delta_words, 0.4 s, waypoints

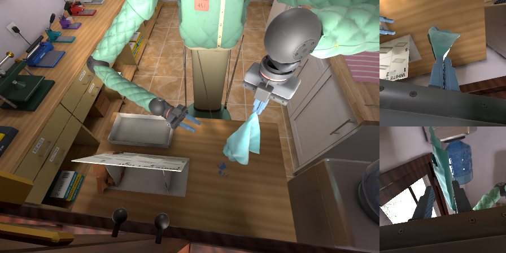R -11 650 405, 83 0 -55, 55 0 83, 33. L 171 399 300, 0 100 0, 80 0 -59, 2. Base. Camera 868, -4 85 53, 100 5 0

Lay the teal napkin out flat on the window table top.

R right 13 up 1 near 5 tipleft 1 close 1 L right 5 down 1 near 5 ccw 17 close 1 B500500500
